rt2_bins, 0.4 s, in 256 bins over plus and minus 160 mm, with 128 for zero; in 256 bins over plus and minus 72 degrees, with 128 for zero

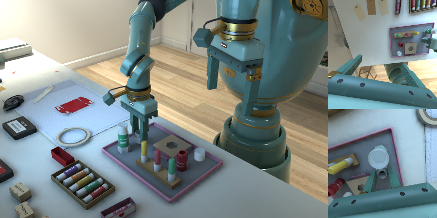R 509 77 785, 0 0 -100, 28 -96 0, 31. L 412 338 1012, 0 0 -100, 0 -100 0, 110. Camera 765 790 1297, -37 -79 -50, -91 42 1

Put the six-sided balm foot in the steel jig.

0 119 136 145 128 128 116 202 128 128 128 128 128 128 0
